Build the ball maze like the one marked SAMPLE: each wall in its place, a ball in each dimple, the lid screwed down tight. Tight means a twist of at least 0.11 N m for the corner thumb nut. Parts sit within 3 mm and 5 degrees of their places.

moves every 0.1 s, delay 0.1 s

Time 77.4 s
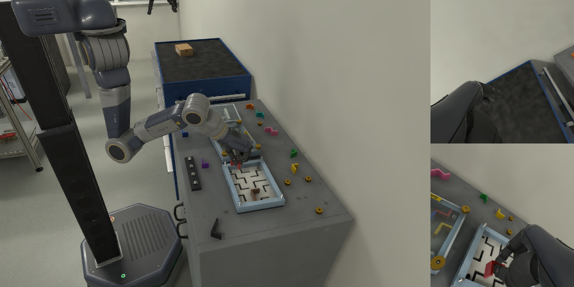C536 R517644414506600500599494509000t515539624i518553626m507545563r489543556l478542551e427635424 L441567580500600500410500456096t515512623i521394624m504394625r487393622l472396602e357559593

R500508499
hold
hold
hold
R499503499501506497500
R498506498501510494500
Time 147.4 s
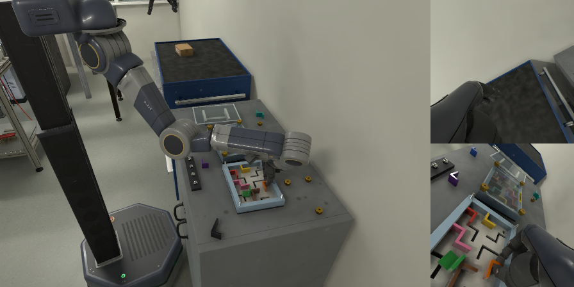C536 R540654404501600499488501599000t515538624i516555625m507544566r490541559l479541554e475611400 L441567580500600500410500456096t515512623i521394624m504394625r487393622l472396602e357559593

R500501500r500500502
Rm500500502l500499502
R499500500t501505499i501495499m500500501l501500501
Rt501506498i501494498m500500499r500500499l501501499
Rm500500498r499500498
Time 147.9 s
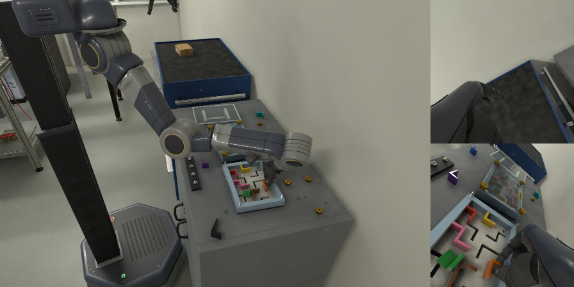C536 R541655404501600499488501599000t515539624i516555625m507544569r490541561l479540555e476611400 L441567580500600500410500456096t515512623i521394624m504394625r487393622l472396602e357559593

Rt501505499m500500498l500501498
Rt500503499i500497499r500500499l500500499
Rt500501500i500499500m500500501r501500501l500500501
Rt500499500i500501500
Rt500498500i500502500r500500501
